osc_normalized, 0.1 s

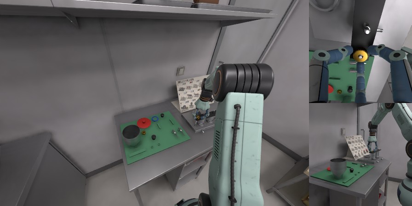R 366 -378 137, 0 0 -100, -86 52 -1, 35, tips 0 -25 146, 21 12 146, -22 13 146. Base. Camera 48 167 665, 70 -39 -60, -49 -87 0

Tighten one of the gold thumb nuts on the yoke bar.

[0.000, 0.000, 0.000, 0.000, 0.000, 0.297, 0.49, 0.000, 0.000, 0.000, 0.000, 0.000, 0.000, 0.000, 0.000, 0.000, 0.000, 0.000, 0.000]
